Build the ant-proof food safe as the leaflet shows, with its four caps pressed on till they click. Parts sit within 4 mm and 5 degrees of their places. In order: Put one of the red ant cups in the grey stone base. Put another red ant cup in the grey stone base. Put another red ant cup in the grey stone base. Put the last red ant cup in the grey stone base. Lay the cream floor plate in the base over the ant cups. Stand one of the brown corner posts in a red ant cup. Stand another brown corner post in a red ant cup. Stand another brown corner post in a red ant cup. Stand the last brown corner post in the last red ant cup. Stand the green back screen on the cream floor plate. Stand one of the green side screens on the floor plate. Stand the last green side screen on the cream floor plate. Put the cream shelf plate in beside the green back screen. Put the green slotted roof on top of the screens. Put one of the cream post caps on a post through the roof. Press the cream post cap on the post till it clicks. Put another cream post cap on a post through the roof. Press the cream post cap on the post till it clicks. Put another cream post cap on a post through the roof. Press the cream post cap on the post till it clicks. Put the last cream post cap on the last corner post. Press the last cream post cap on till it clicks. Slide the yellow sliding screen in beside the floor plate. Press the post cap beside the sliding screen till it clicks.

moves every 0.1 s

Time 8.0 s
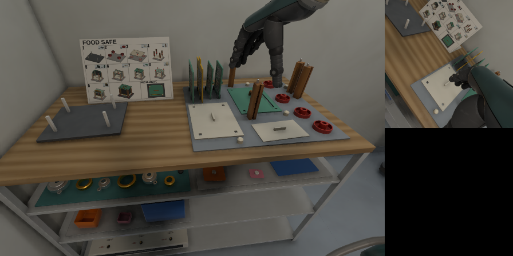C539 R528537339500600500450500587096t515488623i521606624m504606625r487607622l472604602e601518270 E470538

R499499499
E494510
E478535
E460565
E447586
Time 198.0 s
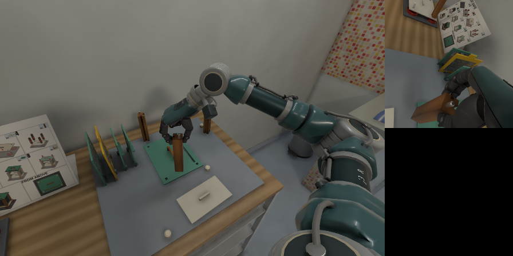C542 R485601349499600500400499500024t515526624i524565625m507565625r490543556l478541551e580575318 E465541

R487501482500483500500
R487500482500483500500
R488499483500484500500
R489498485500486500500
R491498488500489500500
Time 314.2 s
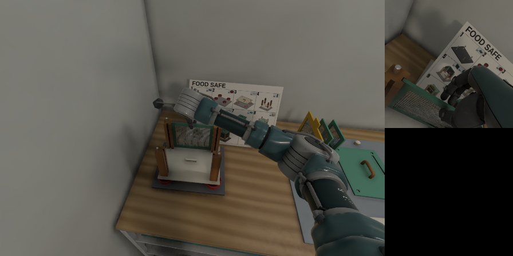C547 R497631378502600504517495598012t515533625i524560625m506560625r490541560l478540555e563592308 E493546

Rr500498504
Rl501500504
Rl500500502
R499496499r500500502
R499490499r500501501
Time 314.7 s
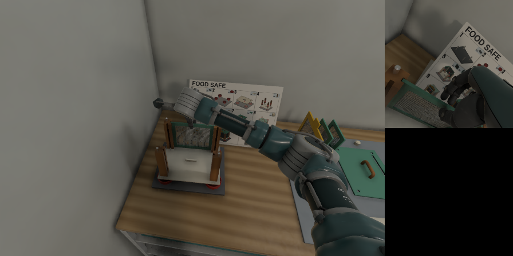C547 R497630378502600504517495598012t515533625i524560625m507560625r490539565l479539559e563592308 E493546

R498485498r500501501
R498482498r500501501
R499481498e501489505
R499479499
R500481499500499500500
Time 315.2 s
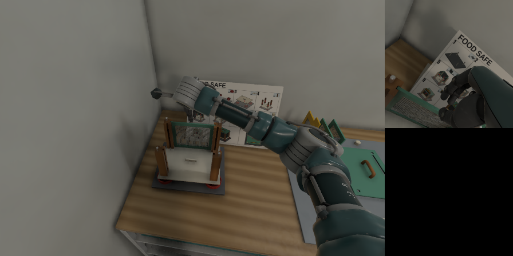C547 R497620378502600505517495598012t515533625i524560625m507560625r490540566l479539559e563587310 E493546

R500485497500497500500
R504490495500494499500
R507492494500490499500
R509493494499488500500
R508493493499488501500
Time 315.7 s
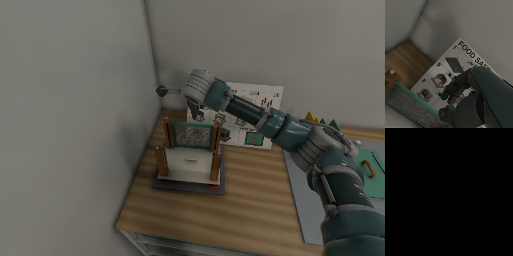C547 R499616376502600504504496600012t515533625i524560625m507560625r490540566l479539559e569585308 E493546

R507493493499488500500
R506493493499488500500
R507493494499488500500
R507494494499488500500
R507495494499488500500
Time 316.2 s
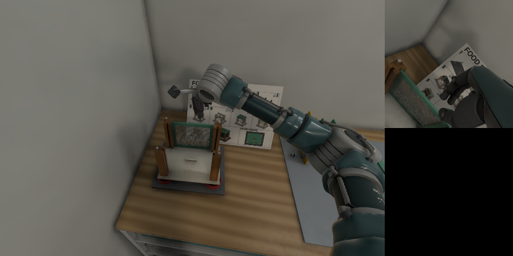C547 R504613373501600503481497598012t515533625i524560625m507560625r490540566l479539559e576583305 E493546

R506494494499488500500
R506493493499488500500
R507493493499488500500
R507493493499488501500
R508494493499488500500
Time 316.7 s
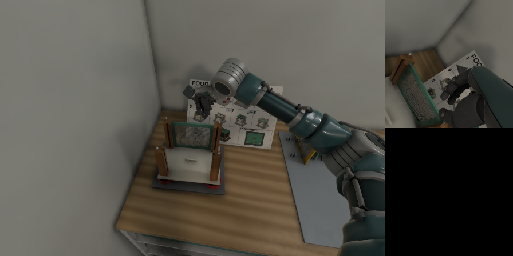C547 R507610370500600501460499592012t515533625i524560625m507560625r490540566l479539559e583582302 E493546

R507494493499489500500e512493494
R506495494499490500500
R504496496500493500500
R503497497500495500500
hold
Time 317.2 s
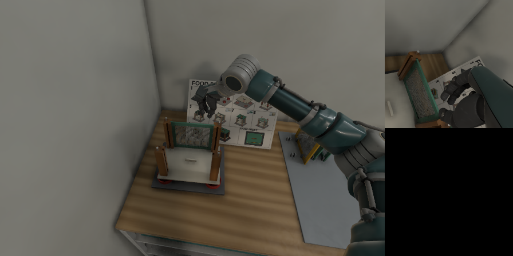C547 R510608369501600501448500586012t515533625i524560625m507560625r490540566l479539559e587579300 E493546

R500498498
R499499498
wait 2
B500499500
B498495501
R499500499500499500500 B496489503
B494482504
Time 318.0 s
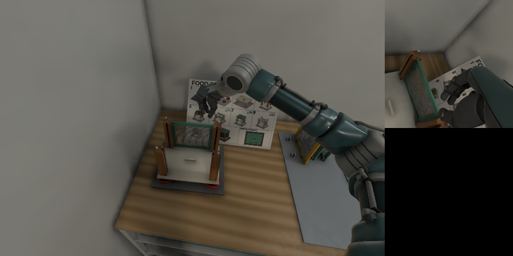C547 R511608368501600500448500585012t515533625i524560625m507560625r490540566l479539559e589579299 E493546

B492476505
B490471506
B489466508
B487462509
B486457511
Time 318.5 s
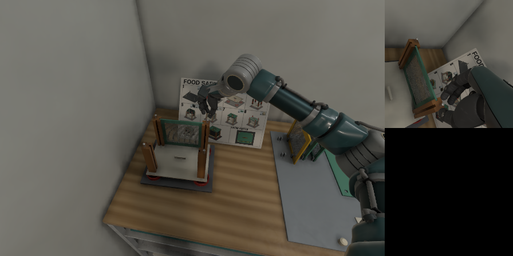C547 R511608369500600500447500585012t515533625i524560625m507560625r490540566l479539559e588579299 E493546

B484454511
B484450512
B483448512
B482446513
R499499499 B481445513
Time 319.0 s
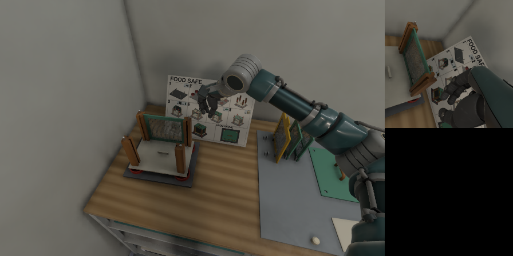C547 R511608369500600500447500585012t515533625i524560625m507560625r490540566l479539559e587579299 E493546

B481444513
B482444513
B482445513
B482447513
B483449512
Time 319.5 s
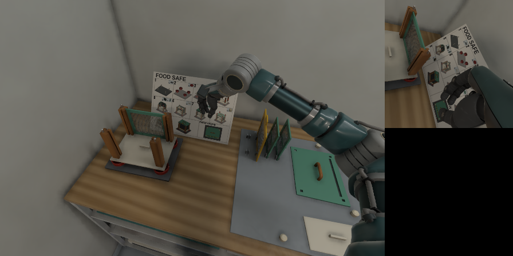C547 R510608369500600500447500585012t515533625i524560625m507560625r490540566l479539559e587579299 E493546

B484452511
B485455511
B486459510
B487463509
B489467507
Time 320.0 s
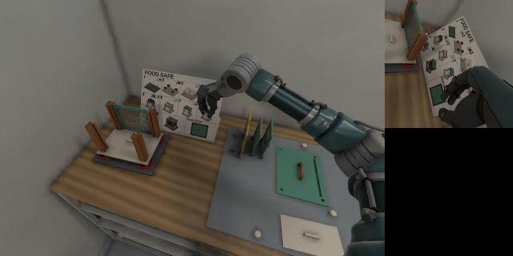C547 R510608369500600500447500585012t515533625i524560625m507560625r490540566l479539559e587579300 E493546

B491473507
B493478505
B495485504
B497490502
hold
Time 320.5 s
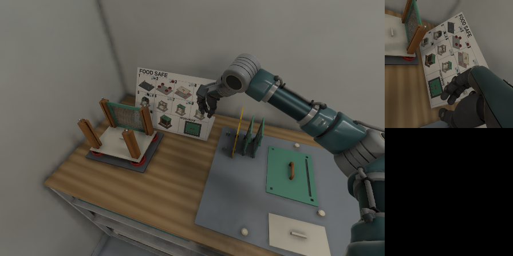C547 R510608369500600500447500585012t515533625i524560625m507560625r490540566l479539559e586579300 E493546

hold
hold
hold
hold
hold
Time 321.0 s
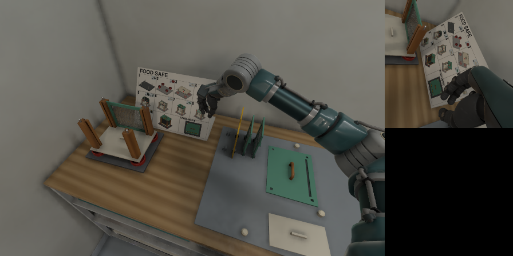C547 R510608369500600500447500585012t515533625i524560625m507560625r490540566l479539559e587579299 E493546

E490499
E466496
E438493
E420491
E424491
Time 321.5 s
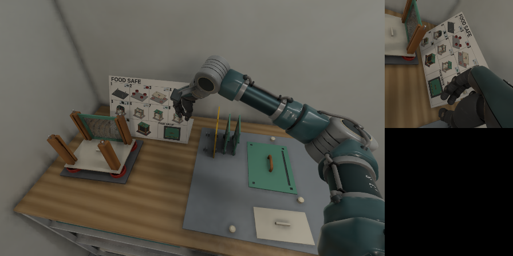C546 R484608368500600500432500574012t515533625i524560625m507560625r490540566l479539559e572580315 E482545

E448494
hold
hold
hold
hold
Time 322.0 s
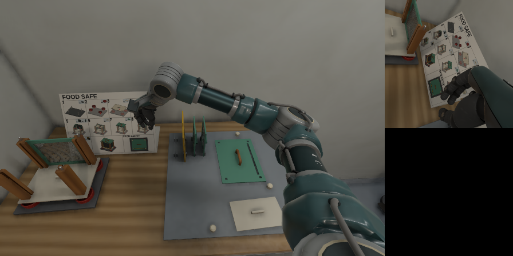C545 R459608364500600500420500560012t515533625i524560625m507560625r490540566l479539559e555580327 E472544

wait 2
R504501503500498500500
R511504507500495500500
R520507512500492500500
R525509515500489500500
R531510519500487500500
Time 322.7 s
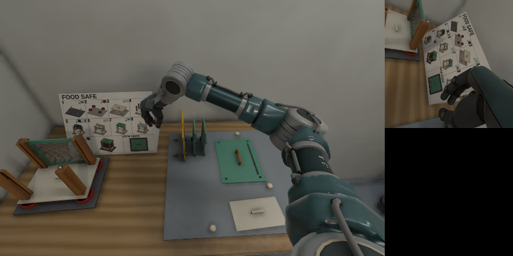C545 R466611369500600500414500552012t515533625i524560625m507560625r490540566l479539559e561580325 E472544

R533510522500486500500
R535510524500485500500
R536509526500484500500
R536509526500484500500
R535509525500485500500
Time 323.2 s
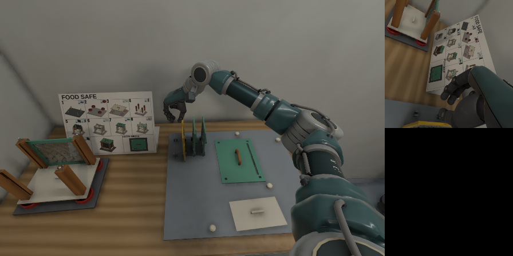C545 R482616380500600500405500530012t515533625i524560625m507560625r490540566l479539559e566581322 E472544

R534510523500485500500
R534509522501485500500
R533509521501486500500
R529508520500487500500
R523508516500489500500
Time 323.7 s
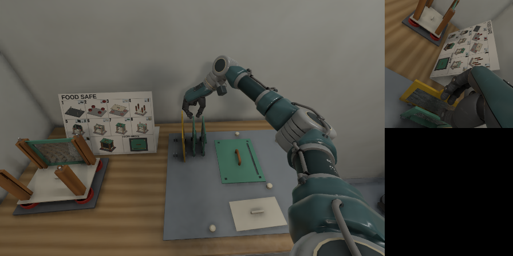C545 R501621393499600500400499503012t515533625i524560625m507560625r490540566l479539559e562581324 E472544

R518507513501492499500
R512510507501496499500
R506512503
R504514500
R504513500
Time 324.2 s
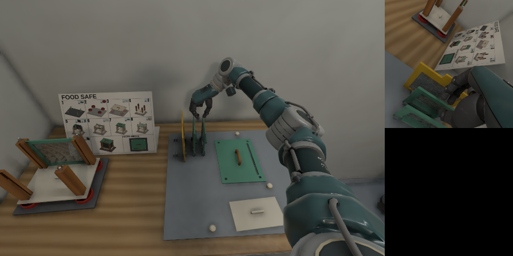C545 R506627398500600500400500495012t515533625i524560625m507560625r490540566l479539559e558581325 E472544

R505514501
R505514501e493500502
R505514501
R505512501
R505511500
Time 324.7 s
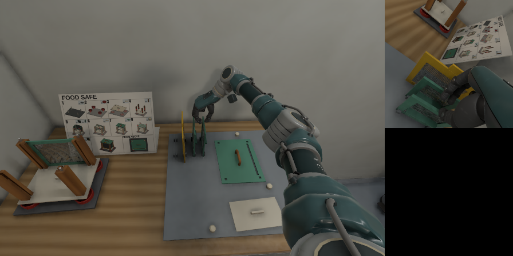C545 R509635399500600500400500495012t515533625i524560625m507560625r490540566l479539559e556583326 E472544

R504508499
hold
hold
R499499498
hold
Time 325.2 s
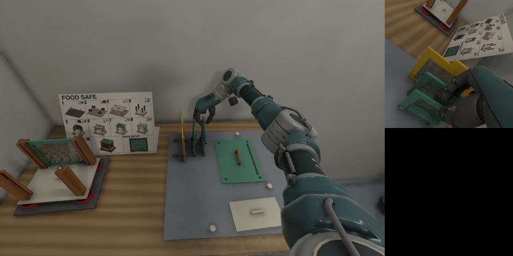C545 R511638400500600500400500495012t515533625i524560625m507560625r490540566l479539559e555584326 E472544

hold
hold
hold
R499498497
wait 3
R500501497
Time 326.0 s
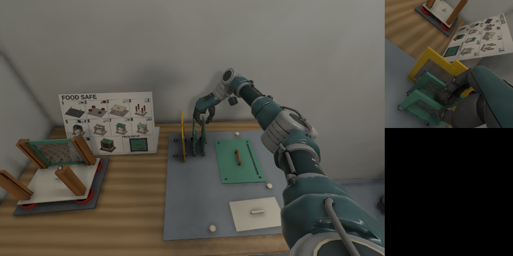C545 R510638400500600500400500496012t515533625i524560625m507560625r490540566l479539559e555584326 E472544

R500503497
R500505497
R500507498
R499507498
R499506497
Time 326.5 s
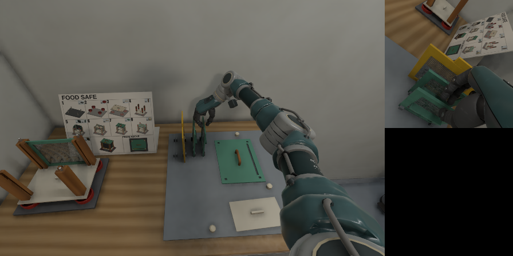C545 R510641400500600500400500496012t515533625i524560625m507560625r490540566l479539559e554585325 E472544

R500503497
R500502497
R500500497
hold
hold
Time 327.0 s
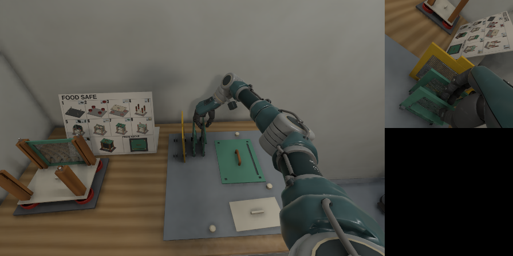C545 R511642399500600500400500496012t515533625i524560625m507560625r490540566l479539559e555585325 E472544

hold
Rt500505500i500495500m500495500
hold
Rt500505500i500494500m500495500
Rt500505500i500494500m500495500
Rt500503499i500498499m500499499
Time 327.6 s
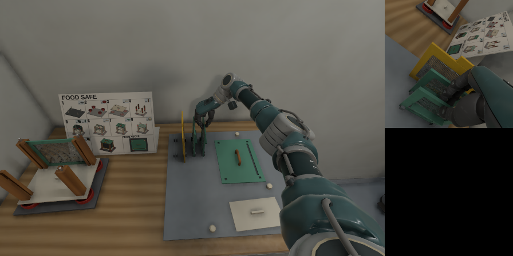C545 R511642399500600500400500496003t515537625i524554626m507555626r490540566l479539559e555585325 E472544

Rt501510496i499496498m499497498r500500498l500500499
Rt502517493i498494496m499494496r500500497l501500497
Rt502518493i498492497m499492496
Rr500500497l501501497
Rr500500497
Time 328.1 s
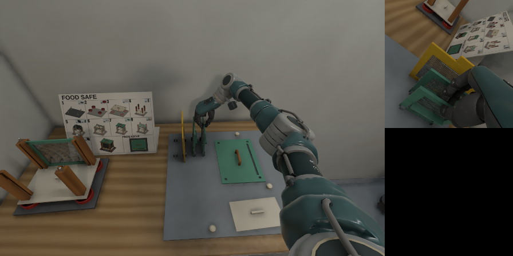C545 R511642399500600500400500495001t515539624i524555625m506555625r490540562l479540556e555585325 E472544

Rl500500498
Rr500500497l500500498
hold
R499498498r500501497l500501498
R499496498
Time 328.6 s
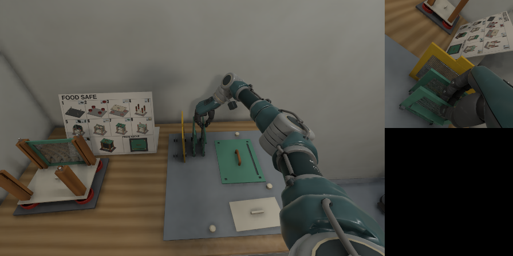C545 R510642399500600500400500496001t515539624i524555626m506555625r490541558l479541553e554585325 E472544

R499494497
R499491497i498491496r500501498l500501498
R499489498
R499487499
R499487499r499502499
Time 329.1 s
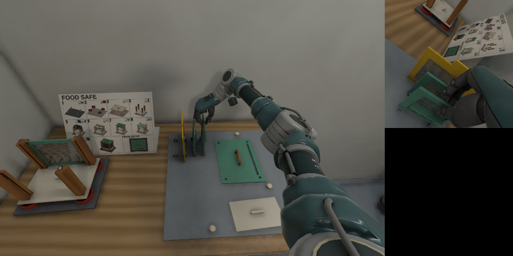C545 R510637400500600500400500496001t515539624i524554625m506555625r490542556l478542551e555584325 E472544

R500485498
R500485497
R500487498
R499490498
R499492498
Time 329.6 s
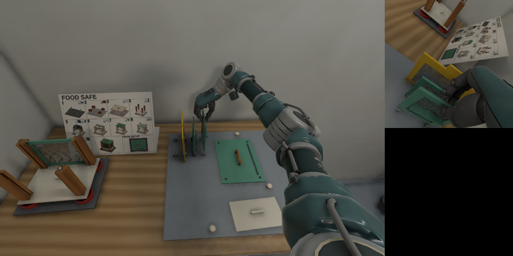C545 R510632400500600500400500496001t515539624i524554625m506555625r490543556l478542551e556582326 E472544

R500494498
hold
hold
hold
R499493496
R499485495
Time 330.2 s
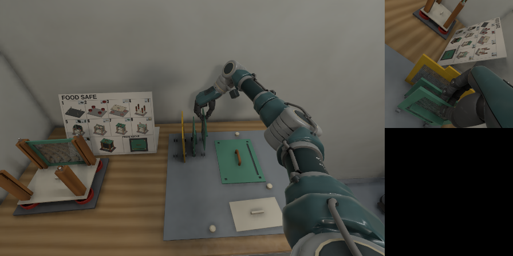C545 R510629399500600500400500496001t515539624i524554625m506555625r490543556l478542551e557581326 E472544

R500477493
R501474492
R500473492e507489501
R499473492
R499473492
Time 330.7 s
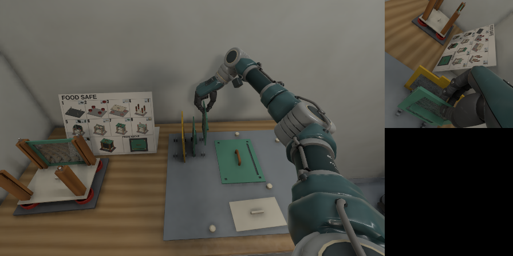C545 R510618397500600500400500496001t515539624i524554625m506555625r490543556l478542551e562577325 E472544

R500472492
R500473493
R500474492
R495475488500499500500
R491476482499498500500
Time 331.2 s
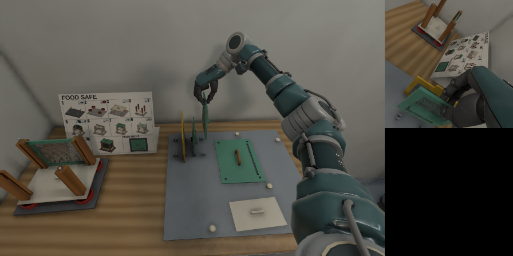C545 R509604393500600500400500495001t515539624i524554625m506555625r490543556l478542551e565573324 E472544

R486478477499498500500
R483479473500498500500
R481480471500497500500e508495497
R482479471500497500500
R482480472500497500500
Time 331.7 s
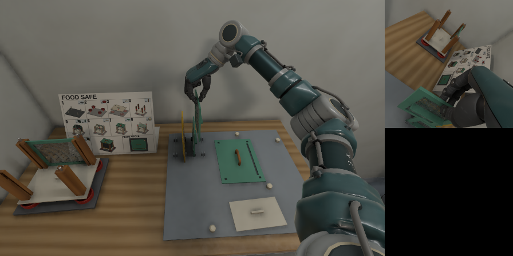C545 R501593380500600500400500490001t515539624i524554625m506555625r490543556l478542551e569571323 E472544

R481482472499497500500
R481482473499497500500
R481480473
R482479472500497501500
R483480472500497501500
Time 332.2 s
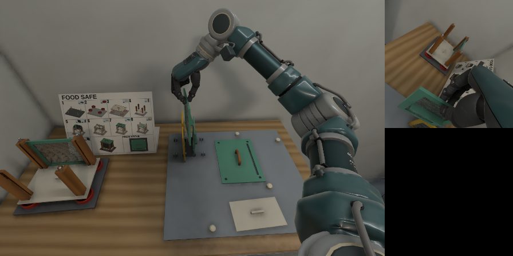C545 R493585368500600500401500486001t515539624i524554625m506555625r490543556l478542551e569570323 E472544

R485483476500497500500
R487486482
R490489488
R493492491499499500500
hold
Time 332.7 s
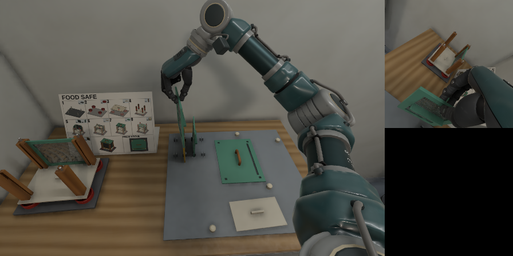C545 R487578360500600499402500483001t515539624i524554625m506555625r490543556l478542551e567568325 E472544

hold
R500499498
hold
hold
B502505499
B504512497
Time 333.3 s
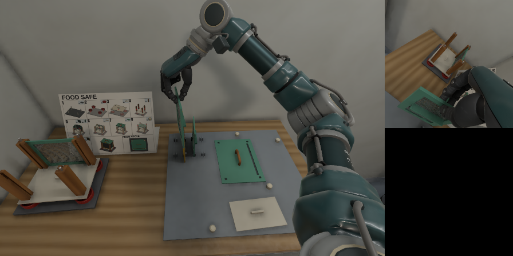C545 R487578360500600499402500483001t515539624i524554625m506555625r490543556l478542551e566568325 E472544

B507522495
B510531493
R497499497501500500500t502516494i497491496 B514539491
B516546489
B518553488
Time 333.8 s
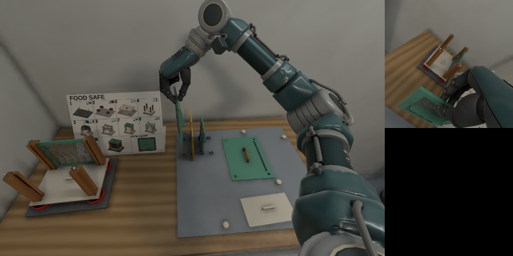C545 R486578360500600500402500483001t515539624i524554625m506555625r490543556l478542551e564568324 E472544

B520559486
B522563485
B524566484
B524569484
B525570483
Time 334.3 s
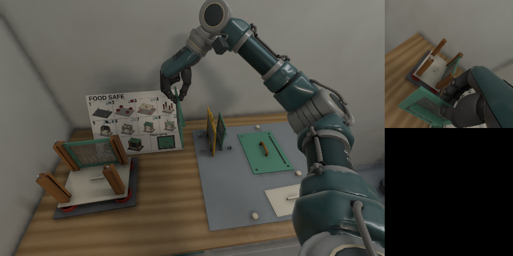C545 R486578360500600500402500483001t515539624i523554625m506555625r490543556l478542551e567568325 E472544

B525570484
B524569484
B523566484
B522562485
B520558486
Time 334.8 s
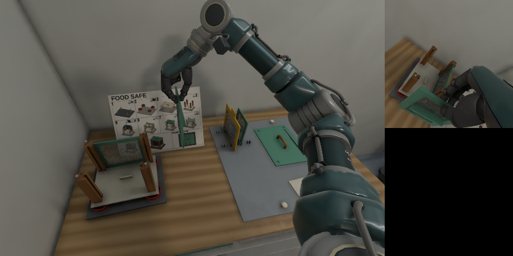C545 R487578360500600500402500483001t515539624i523554625m506555625r490543556l478542551e568568325 E472544

B518552488
B515545489
B513538491
B510530493
B507521495
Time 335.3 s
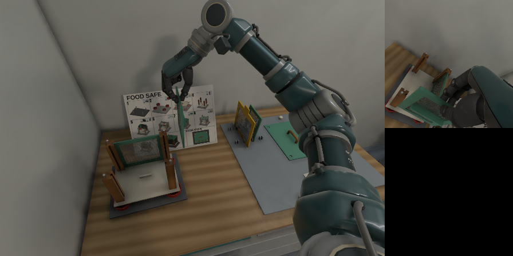C545 R488578360500600500401500483001t515539624i523554625m506555625r490543556l478542551e568568325 E472544

B504511497
hold
hold
hold
hold
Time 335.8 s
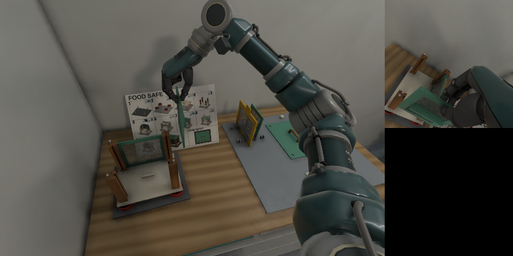C545 R487578360500600500401500483001t515539624i523554625m506555625r490543556l478542551e567568324 E472544

hold
hold
hold
hold
R500499498 E501500
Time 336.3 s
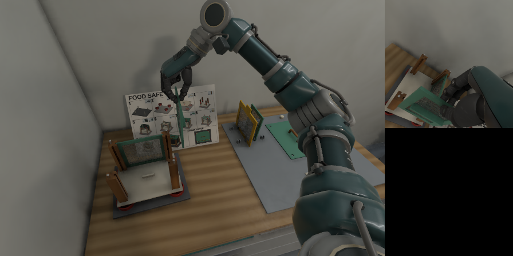C545 R487578360500600500402500483001t515539624i523554625m506555625r490543556l478542551e567568325 E472544

E517503
E544508
E573514
E587517
E579515
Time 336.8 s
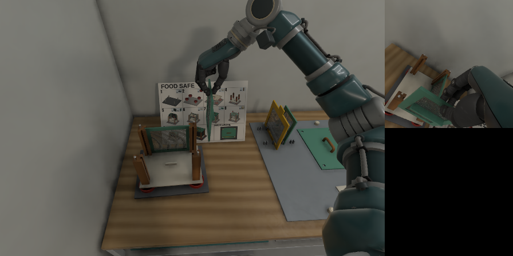C546 R510577360500600500400500501001t515539624i523554625m506555625r490543556l478542551e583567311 E482545

hold
hold
hold
hold
hold
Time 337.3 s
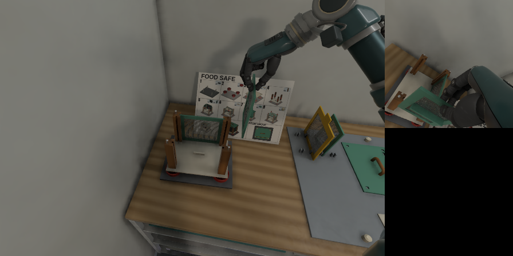C549 R540576354500600500403500523001t515539624i523554625m506555625r490543556l478542551e599566290 E495548

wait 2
R492500500
R485500501
R475501502500499500500
R468501503
R463500505501499500500
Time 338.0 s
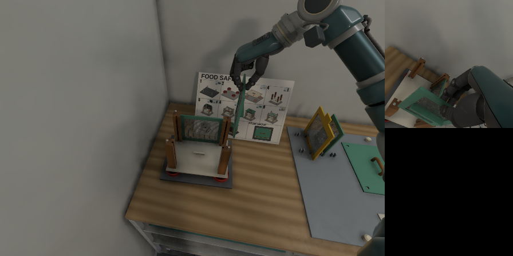C549 R531577355500600499403500522001t515539624i523554625m506555625r490543556l478542551e595567294 E495548

R461498506501498500500t501516494i498491497m500492496
R461498504
R460500503501499500500
R461502503501499500500
R462502505501499500500
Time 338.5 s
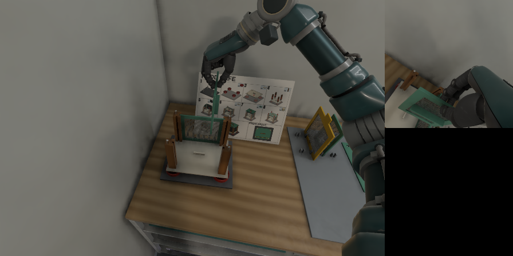C549 R512577358500600501402500520001t515539624i523554625m507555625r490543556l478542551e584567303 E495548

R462502505501499500500e477496515
R460501504501499500500
R460500503501498500500
R461499502
R463500503
